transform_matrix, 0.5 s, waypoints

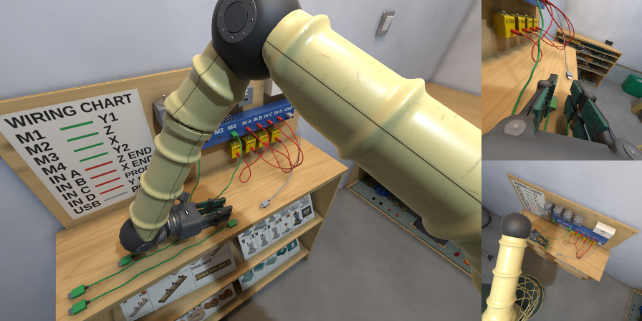R 645 -82 856, 2 -95 -31, -100 -2 1, 26. Camera 278 96 1387, 64 -42 -64, -55 -84 1
matrix: 0.019 -1.000 0.020 0.645 -0.314 -0.025 -0.949 -0.082 0.949 0.011 -0.314 0.856; gripper: 0.026

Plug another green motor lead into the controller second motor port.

matrix: 0.002 -1.000 -0.002 0.654 -0.300 0.002 -0.954 -0.086 0.954 0.002 -0.300 0.838
